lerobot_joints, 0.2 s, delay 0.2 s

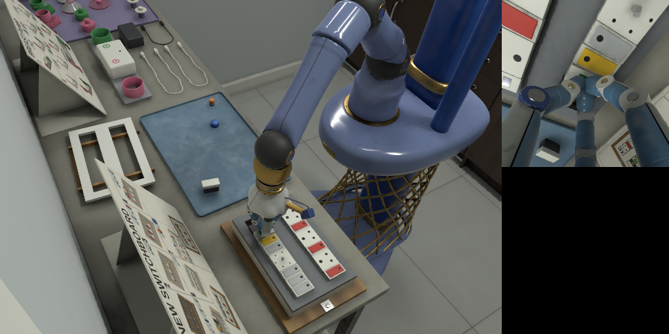R joints -19 40 6 87 -4 53 26, 541 207 83, 0 0 -100, 100 0 0, 0, tips 0 -6 147, 5 4 147, -7 4 147. Torso joints 523. Base. Camera 891 678 927, -36 -57 -74, -87 49 5
{"j1.pos": -19.2, "j2.pos": 40.0, "j3.pos": 5.8, "j4.pos": 86.9, "j5.pos": -4.4, "j6.pos": 53.3, "j7.pos": 26.2, "grip.pos": 0, "thumb_x.pos": 0.0, "thumb_y.pos": -6.1, "thumb_z.pos": 147.3, "index_x.pos": 5.2, "index_y.pos": 3.7, "index_z.pos": 147.5, "middle_x.pos": -6.6, "middle_y.pos": 3.9, "middle_z.pos": 147.0, "t1.pos": 523.5, "forward.pos": 0.0, "left.pos": 0.0, "turn_left.pos": 0.0}

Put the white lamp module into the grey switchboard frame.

{"j1.pos": -19.3, "j2.pos": 41.3, "j3.pos": 5.7, "j4.pos": 87.2, "j5.pos": -4.5, "j6.pos": 51.9, "j7.pos": 26.4, "grip.pos": 0, "thumb_x.pos": 0.0, "thumb_y.pos": 3.6, "thumb_z.pos": 142.5, "index_x.pos": -7.1, "index_y.pos": -4.1, "index_z.pos": 140.0, "middle_x.pos": 4.7, "middle_y.pos": -2.7, "middle_z.pos": 140.3, "t1.pos": 522.9, "forward.pos": 0.0, "left.pos": 0.1, "turn_left.pos": 0.0}
